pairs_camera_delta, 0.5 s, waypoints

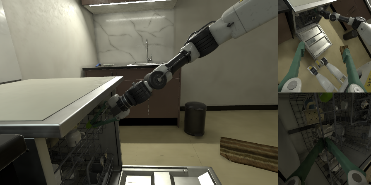R -199 136 590, -81 55 20, 58 80 17, 0. L 200 -223 -5, -16 55 82, 71 -51 48, 124. Camera 952, -4 -97 -25

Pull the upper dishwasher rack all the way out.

R: position x=+198 y=-5 z=-14 rotation rx=-0.3 ry=+1.5 rz=-6.4 grip=+1 | L: position x=+0 y=+0 z=+0
